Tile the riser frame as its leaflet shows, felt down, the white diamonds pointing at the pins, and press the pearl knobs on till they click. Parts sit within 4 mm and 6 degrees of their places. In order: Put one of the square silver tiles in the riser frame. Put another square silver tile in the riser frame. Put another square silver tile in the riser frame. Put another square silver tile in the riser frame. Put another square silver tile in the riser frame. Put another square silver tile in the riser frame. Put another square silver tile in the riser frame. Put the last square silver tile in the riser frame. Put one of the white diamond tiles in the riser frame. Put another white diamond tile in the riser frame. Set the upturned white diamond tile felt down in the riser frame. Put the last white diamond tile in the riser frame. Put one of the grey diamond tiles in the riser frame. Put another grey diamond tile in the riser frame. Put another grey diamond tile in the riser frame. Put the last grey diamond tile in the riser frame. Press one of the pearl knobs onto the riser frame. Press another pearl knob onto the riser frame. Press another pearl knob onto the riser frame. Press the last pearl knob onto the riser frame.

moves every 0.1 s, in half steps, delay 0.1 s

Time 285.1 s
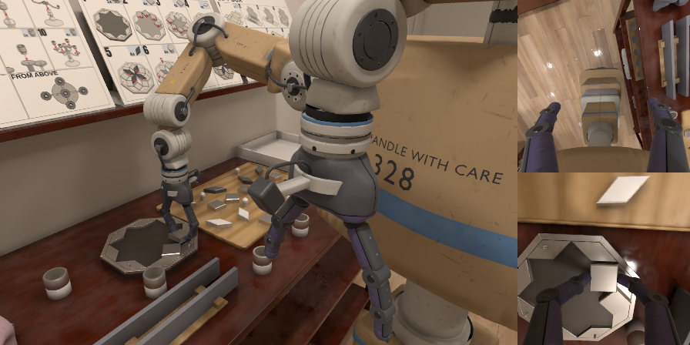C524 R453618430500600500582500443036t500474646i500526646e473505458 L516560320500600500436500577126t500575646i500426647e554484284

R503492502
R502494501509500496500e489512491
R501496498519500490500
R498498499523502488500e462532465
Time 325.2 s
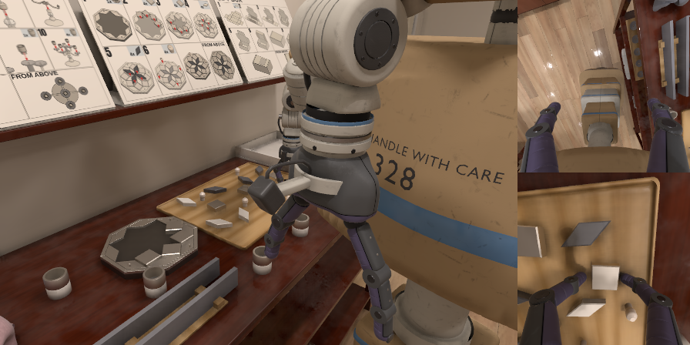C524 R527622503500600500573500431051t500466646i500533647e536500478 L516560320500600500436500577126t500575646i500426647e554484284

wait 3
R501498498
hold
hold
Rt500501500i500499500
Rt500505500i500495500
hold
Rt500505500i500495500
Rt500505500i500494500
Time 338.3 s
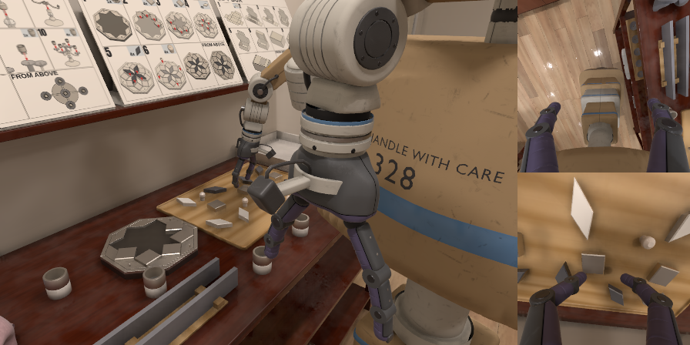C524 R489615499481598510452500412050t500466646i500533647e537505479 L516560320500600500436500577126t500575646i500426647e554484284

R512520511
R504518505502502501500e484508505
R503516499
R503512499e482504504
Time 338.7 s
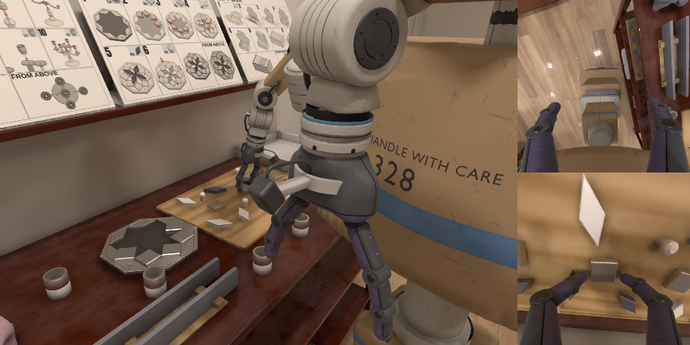C524 R490620502481597512449500414050t500466646i500533647e535506480 L516560320500600500436500577126t500575646i500426647e555484284

R503508499
Re483498502
R503500499
hold
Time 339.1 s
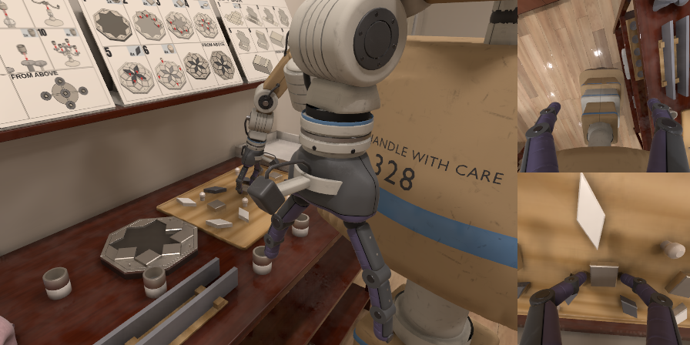C524 R491622502481597512449500414050t500466646i500533647e532506480 L516560320500600500436500577126t500575646i500426647e554484284

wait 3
R501498498
hold
hold
R503498499
hold
hold
Rt500505500i500495500
hold
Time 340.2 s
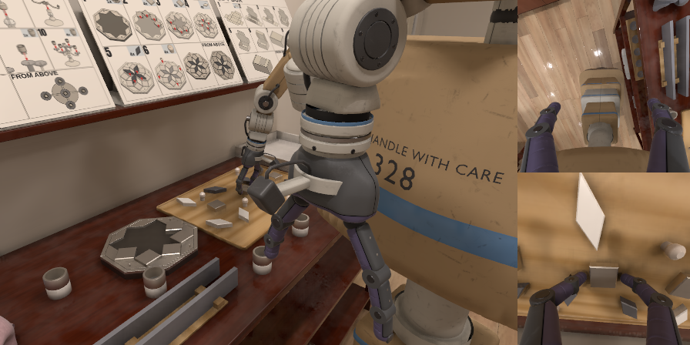C524 R490622502481597512449500414050t500466646i500533647e532506480 L516560320500600500436500577126t500575646i500426647e554484284

Rt500505500i500495500
Rt500505500i500495500
Rt500505500i500495500
Rt500501500i500499500
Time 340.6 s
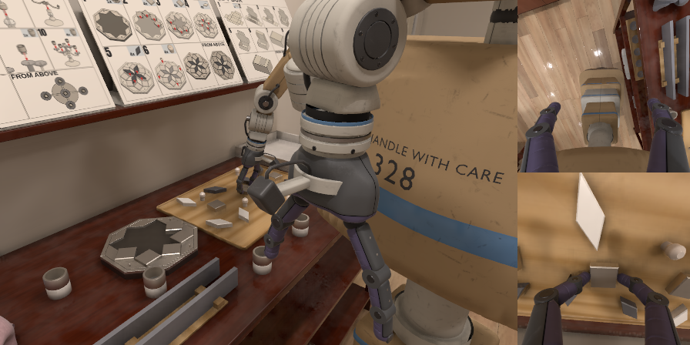C524 R491622502481597512449500414038t500472646i500527647e532506480 L516560320500600500436500577126t500575646i500426647e554484284

Rt500503499i500494499
Rt500507498i500489497
hold
Rt500508498i500489497
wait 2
R502490501
R502482501
R503474499e490476494
R503468499e482466492
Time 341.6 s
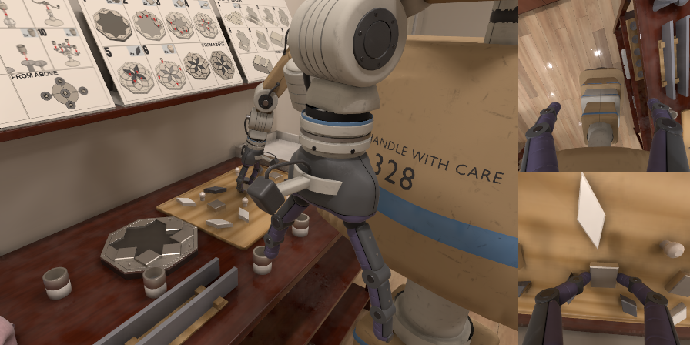C524 R490620502480597512449500414036t500473646i500526647e531503479 L516560320500600500436500577126t500575646i500426647e554484284

R498466492
R489466487e480466491
R478464474e467462488
R465462460500502500500
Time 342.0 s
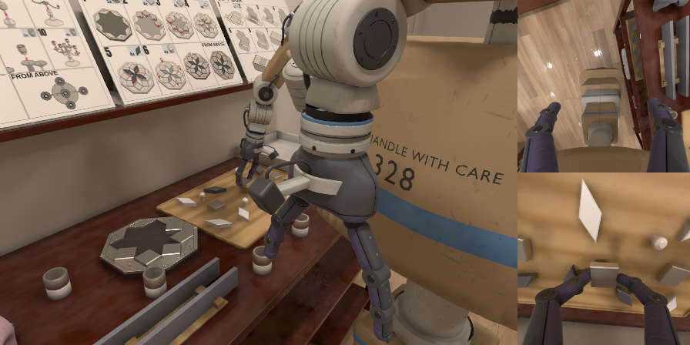C524 R489614500481597512449501414036t500473646i500526647e527495477 L516560320500600500436500577126t500575646i500426647e554484284

R450470442
R438480428499502502500
R433488423499502502500
R432490422
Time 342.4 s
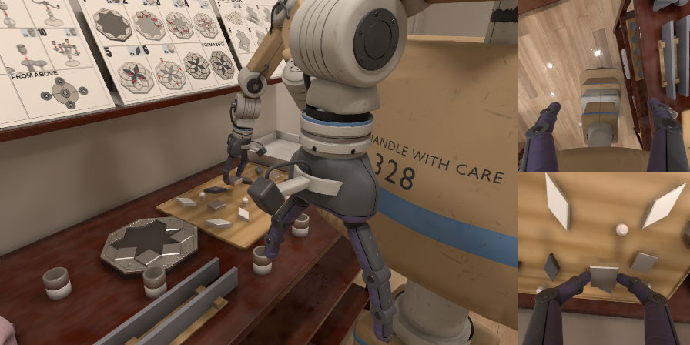C524 R479609490481597512448501415036t500473646i500526647e521491476 L516560320500600500436500577126t500575646i500426647e554484284

R431492419500502500500
R431492419
R429492418499502502500
R432494422499502502500
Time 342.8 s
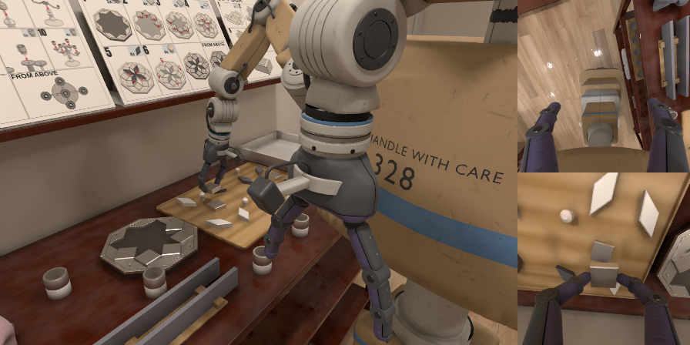C524 R462607471481597513447501415036t500473646i500526647e505493474 L516560320500600500436500577126t500575646i500426647e554484284

R433496423
R437498425500502500500
R435498424
R432500422500502500500
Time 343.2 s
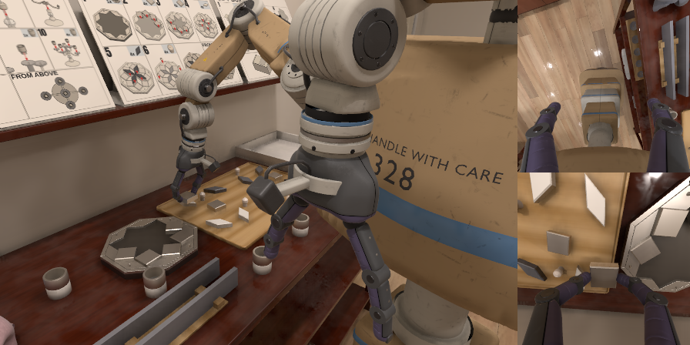C524 R449607457481597513446500416036t500473646i500526647e494499472 L516560320500600500436500577126t500575646i500426647e554484284

R432502422
R433502423500502500500
R432502425
R431504424501504503500
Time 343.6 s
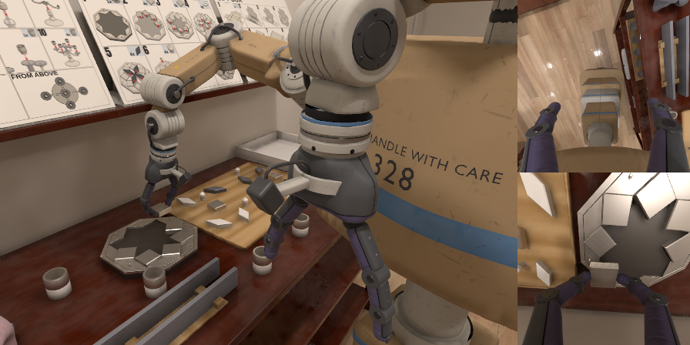C524 R433608439482598512444500417036t500473646i500526647e477517464 L516560320500600500436500577126t500575646i500426647e555484284

R442510432
R454514444
R465516460502500501500e467542453
R477518471
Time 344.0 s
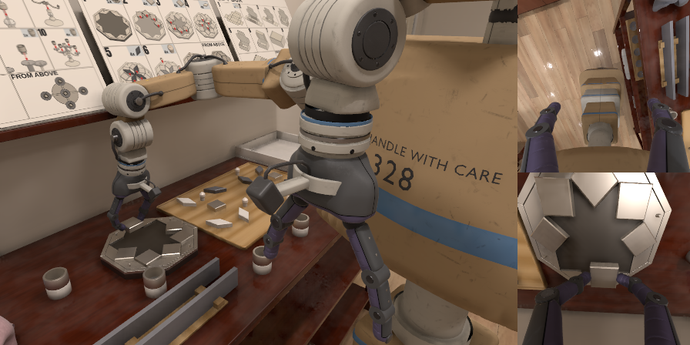C524 R421611426482598513443500418036t500473646i500526647e467530453 L516560320500600500436500577126t500575646i500426647e555484284

R490516485
R500516496
R504514500
R503512499
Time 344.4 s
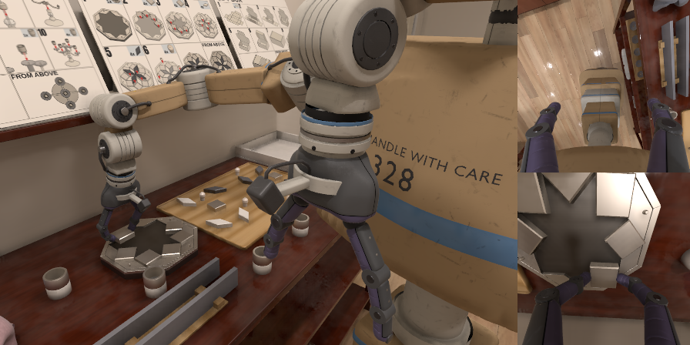C524 R418616423482597513443500418036t500473646i500526647e466533451 L516560320500600500436500577126t500575646i500426647e555484284

hold
hold
hold
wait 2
R504498498500502500500
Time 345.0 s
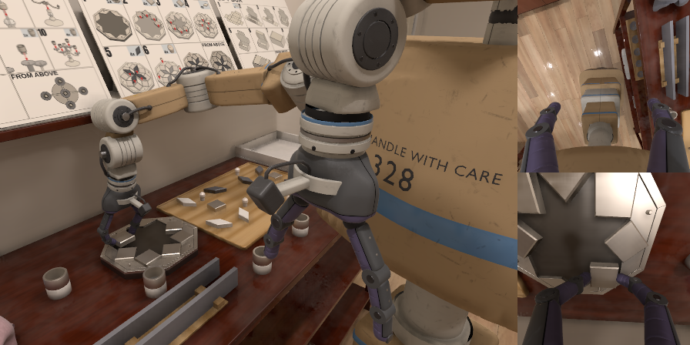C524 R418617423481597513443500418036t500473646i500526647e466533451 L516560320500600500436500577126t500575646i500426647e555484284

R505502496
R503502495
R503500495
R500498496
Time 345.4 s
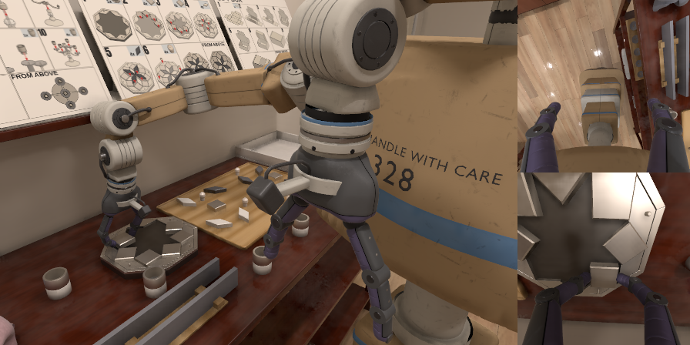C524 R418618422482597514442500418036t500473646i500526647e465534450 L516560320500600500436500577126t500575646i500426647e555484284

R499498497
R499496497
R499496497
hold
